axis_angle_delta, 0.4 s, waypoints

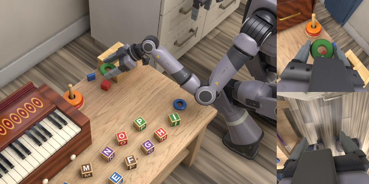R 402 30 147, 0 0 -100, 0 -100 0, 94. L 462 602 159, 55 57 -61, 73 -69 2, 69. Camera -296 1362 1334, 39 -50 -78, -75 -66 5

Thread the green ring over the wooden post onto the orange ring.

right position: 0.0 0.0 0.0
left position: 4.3 9.1 0.2; rotation: 0.04 -0.04 1.00 6.7; gripper: 5.9
